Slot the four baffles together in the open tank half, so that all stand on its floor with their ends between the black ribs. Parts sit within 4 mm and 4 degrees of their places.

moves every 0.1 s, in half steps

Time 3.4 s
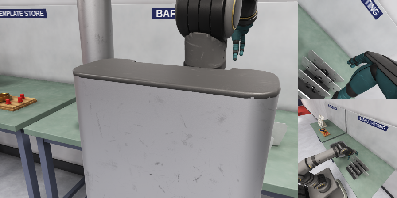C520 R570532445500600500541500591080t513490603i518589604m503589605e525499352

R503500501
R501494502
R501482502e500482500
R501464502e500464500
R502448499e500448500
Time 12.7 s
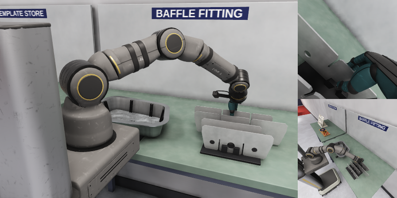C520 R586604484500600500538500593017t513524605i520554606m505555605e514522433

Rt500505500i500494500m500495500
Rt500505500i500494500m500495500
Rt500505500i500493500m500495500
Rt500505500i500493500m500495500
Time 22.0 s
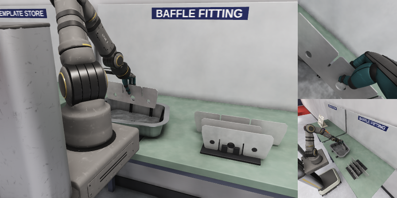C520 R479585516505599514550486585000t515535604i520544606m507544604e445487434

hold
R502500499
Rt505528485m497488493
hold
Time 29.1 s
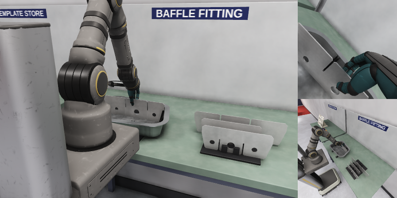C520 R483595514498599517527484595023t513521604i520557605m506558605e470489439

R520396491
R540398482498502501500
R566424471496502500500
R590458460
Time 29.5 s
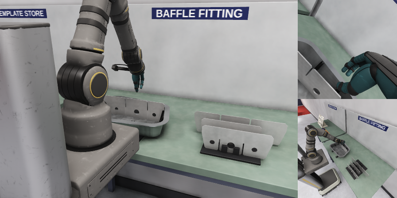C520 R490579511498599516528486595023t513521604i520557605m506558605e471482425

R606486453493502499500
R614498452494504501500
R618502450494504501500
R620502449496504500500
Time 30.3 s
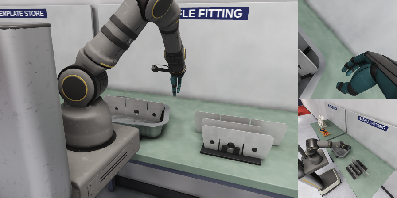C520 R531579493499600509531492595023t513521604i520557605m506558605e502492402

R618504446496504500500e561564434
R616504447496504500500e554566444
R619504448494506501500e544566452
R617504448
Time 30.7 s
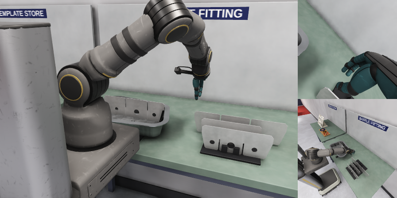C520 R552579483499600506534495594023t513521604i520557605m506558605e512503391

R617504448493504499500
R617504448495504498500
R615506449493504499500
R613508450496504500500
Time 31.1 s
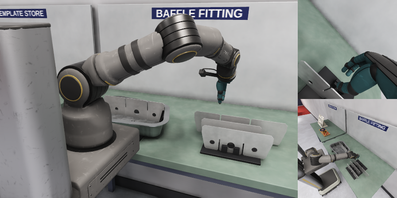C520 R572580474499600502536498593023t513521604i520557605m506558605e517514388

R601524456495504498500
R582542464
R552554479497502499500
R526552491
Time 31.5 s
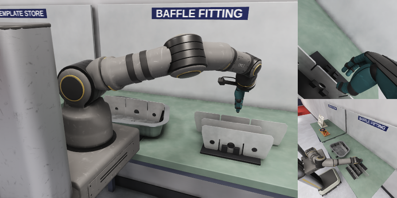C520 R586587468499600501537500593023t513521604i520557605m506558605e522524391

R508534499
hold
R498504501499500498500
hold
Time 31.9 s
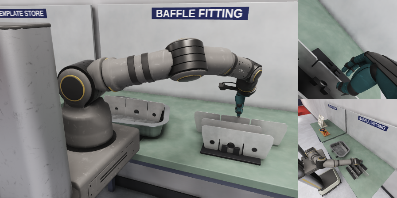C520 R586591467500600500537500593023t513521604i520557605m506558605e522526391

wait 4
R499498503
hold
hold
hold
R500514500e503512497
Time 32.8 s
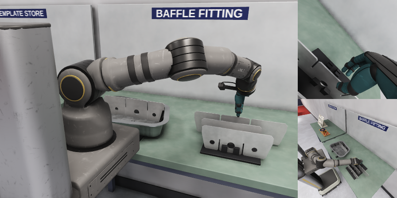C520 R586591468500600500537500593023t513521604i520557605m506558605e522526391

R500530500e505522498
R500548500
R498556501
R498554501
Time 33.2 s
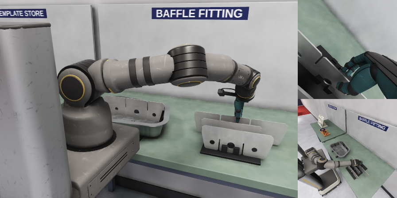C520 R586598468500600500537500593023t513521604i520557605m506558605e523530391

R498544501
R500528500
hold
hold
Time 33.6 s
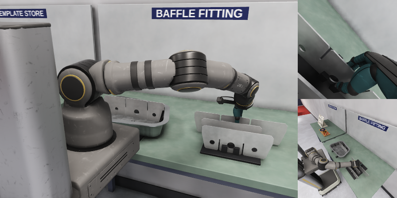C520 R586604468500600500537500593023t513521604i520557605m506558605e524533392

Rt500502500i500497500m500498500
Rt500504500i500495500m500496500
Ri500495500m500496500
Rt500504500i500494500m500496500
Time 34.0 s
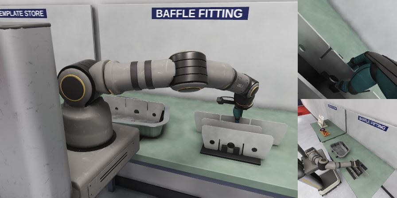C520 R586604468500600500537500593016t513524604i520553605m506555605e524533392

Rt500503500i500494500m500496500
Rt500503500i499494500m500495500
Rt500504500i499494500m500495500
Ri500494499m500495500
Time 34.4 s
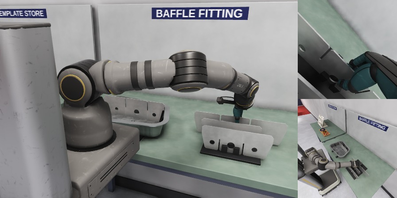C520 R586604468500600500537500593006t513528604i520546606m506549605e524533392

Rt500504500i500495499m500495500
Rt500504500m500495500
Rt500501500i499499500m500499500
Rt501511496i498494498m499496498
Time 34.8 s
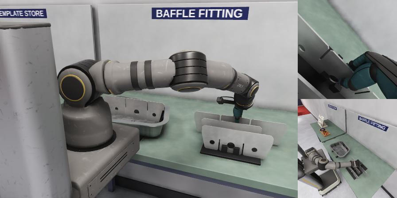C520 R586604468500600500537500593001t513530605i520543606m506544605e524533392

Rt502521490i497489494m499492494
Rt504528485i496485492m499488492
Rm499489493
Ri495485493m499489494
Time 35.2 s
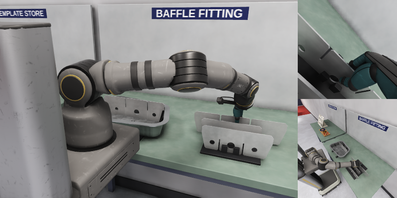C520 R586604468500600500537500593000t513533603i519543605m504543604e524533392

R498496501t504526487i496484493
R498484501i496483492
R498468501
R500452500
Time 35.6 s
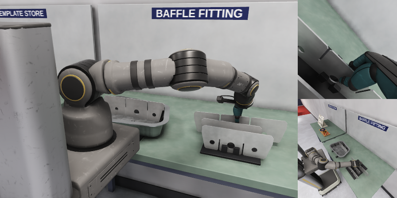C520 R586602468500600500537500593000t513533604i520543606m506543604e524532392

R500440500
R500426500
R500414500
R500412500
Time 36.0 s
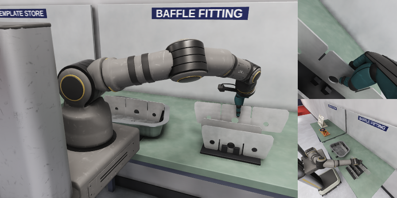C520 R586590468500600500537500593000t513533604i520542605m506543604e522525391

R500418500e490470498
R500434500e493478499
R499448503e496486500
R499470503e496490502
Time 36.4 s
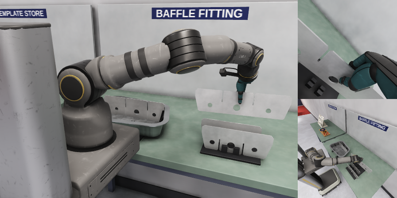C520 R586578468500600500537500593000t513533604i520542605m506543604e521521391

hold
hold
hold
hold
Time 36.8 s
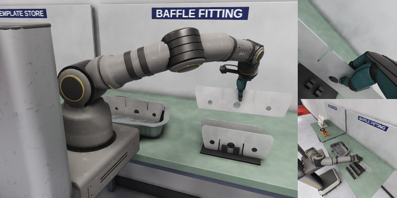C520 R586576468500600500537500593000t513533604i520542605m506543604e521520391

hold
R486498504500490500500
R470496507500478500500
R449496514500460500500
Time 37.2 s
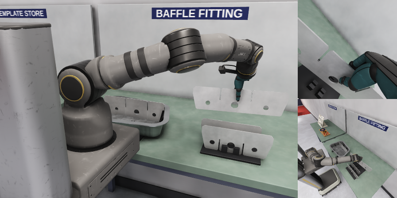C520 R583576468500600500530500595000t513533604i520542605m506543604e521520390

R433494516502448499500
R420496522503438501500
R410496524503432501500
R406494524501428502500
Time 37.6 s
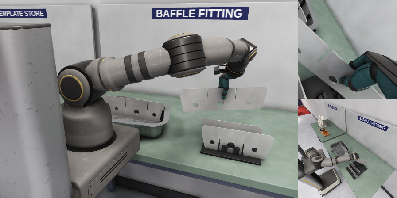C520 R569576472500600502493498600000t513533604i520542605m506543604e521523388

R404494525501426502500e509524509
R404494525501426502500
R405496527503424501500
R405496527501424502500
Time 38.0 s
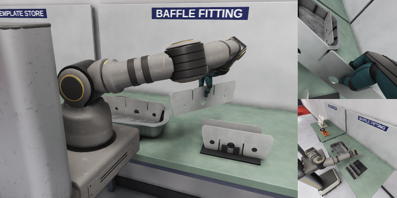C520 R552575476499600502450498586000t513533604i520542605m506543604e522526390

R404494525501426502500
R404494525501426502500
R404494525502426504500
R407496526502426504500e506512559
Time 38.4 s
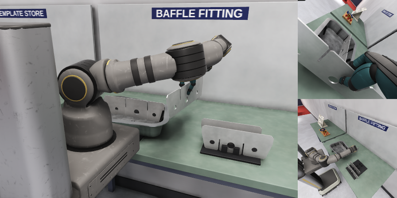C520 R535574481497600502417496556000t513533604i520542605m507543604e524528397

R407496526500426504500e502514560
R406496524499426503500e500514565
R404494525499426503500e495508568
R405494527501426502500
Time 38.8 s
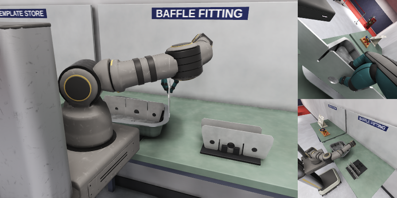C520 R519574485495600500401495513000t512533604i520542605m507543604e524530408

R405494527501426502500
R407494526499428503500
R406494524499428503500
R406494524499428503500
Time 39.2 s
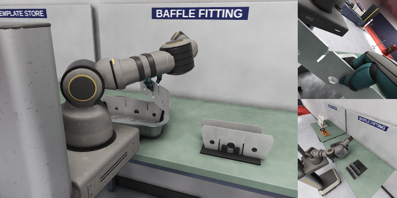C520 R502573489494600498405494469000t512533604i520542605m507543604e521530422

R404496525499426503500e459488586
R404496525498426501500e447468587
R405496527498426501500e434458584
R407500526498428501500t505526486i495485492m497488492e425460583
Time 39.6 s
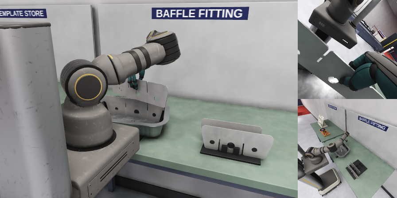C520 R485573494495600494428492431000t512533604i520542605m507543604e512526437

R410512524499432503500e422470576
R429536518499446503500e436486559
R454558509500464500500
R480562504500482500500
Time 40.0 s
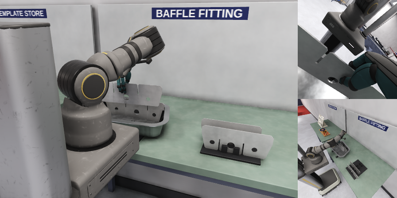C520 R473580497496600492453491412000t512533604i520541605m507544604e500523449

R492552501
R500530500
hold
R502502499
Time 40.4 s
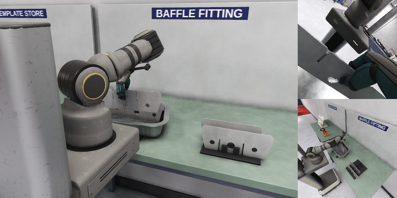C520 R473585497496600492455491411000t512533604i520541605m507544604e500526451

Rt506526486i495486493m497487492
hold
hold
Ri495485492m499488493
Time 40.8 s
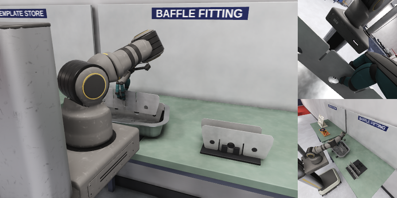C520 R473586497496600492455491411000t513533603i520542605m504543604e500526451

hold
R501498497
hold
Rm497487492
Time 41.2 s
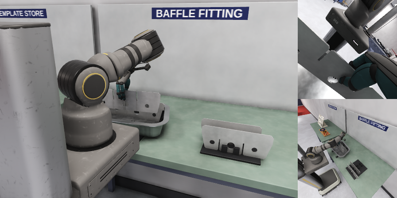C520 R473586497496600492455491411000t513533604i521542605m507544604e500526450

R502496499
hold
Rt506526487m499488493
hold
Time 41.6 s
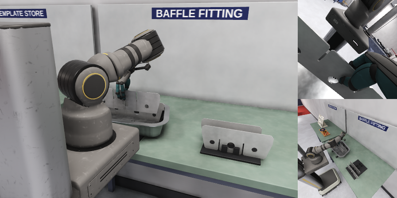C520 R473585497496600492455491411000t513533604i521542605m505544605e500526450

R502498499497500503500
R501498497496500506500
R501500497494500507500
R501500497496500506500
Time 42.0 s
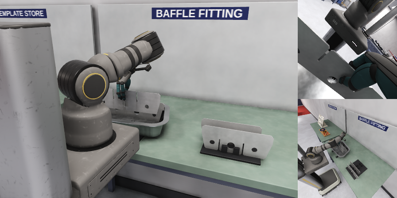C520 R473586496493599490455488412000t513533604i521542605m507544605e500527451

R502502499
R502506499
R504514498
R504520498
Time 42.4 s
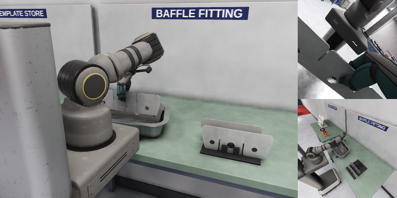C520 R473588496492599489455487412000t513533604i521542605m507544605e500528451

R505524498
R507526495
R508526494
R508522494
